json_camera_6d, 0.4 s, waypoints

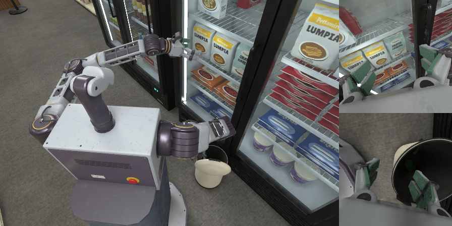R 222 348 1538, 5 64 76, 98 -18 8, 85. L 124 -327 1015, 88 -7 47, 38 69 -61, 112. Camera 1805, -5 -64 -76
{"right": {"position": [0.222, 0.348, 1.538], "rotation": [-0.191, -0.745, 0.639, 0.980, -0.181, 0.082], "gripper": 0.085}, "left": {"position": [0.124, -0.327, 1.015], "rotation": [0.282, -0.716, -0.638, 0.378, 0.694, -0.612], "gripper": 0.112}}

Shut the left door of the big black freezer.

{"right": {"position": [0.228, 0.294, 1.478], "rotation": [-0.191, -0.745, 0.640, 0.980, -0.176, 0.087], "gripper": 0.112}, "left": {"position": [0.124, -0.327, 1.014], "rotation": [0.282, -0.716, -0.638, 0.379, 0.694, -0.612], "gripper": 0.112}}
